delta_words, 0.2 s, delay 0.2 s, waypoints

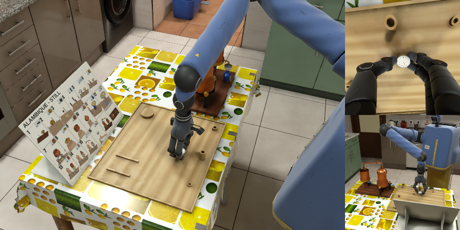R 41 1010 902, 0 100 0, -51 0 -86, 23, tips 0 -23 176, 15 22 178, -15 23 178. Base. Camera 1046, 0 67 74, 100 0 0

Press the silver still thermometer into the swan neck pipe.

R up 13 close 15t500516494i500489496m500486496 B501500500
